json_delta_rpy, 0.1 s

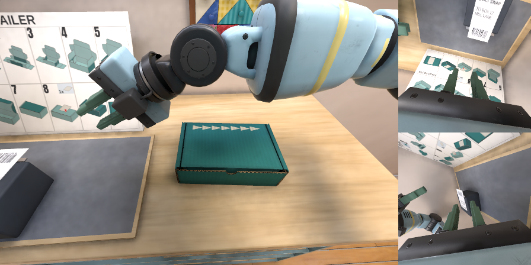R 453 167 1005, 0 88 -47, 0 -47 -88, 26. L 497 339 1082, 20 0 -98, -1 100 0, 30. Base. Head -3 46. Camera 233 -4 1181, 70 -4 -72, -5 -100 0

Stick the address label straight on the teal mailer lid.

{"right": {"position": {"x": -1.9, "y": 11.0, "z": -2.1}, "rotation": {"roll": 1.0, "pitch": 0.0, "yaw": 0.3}}}
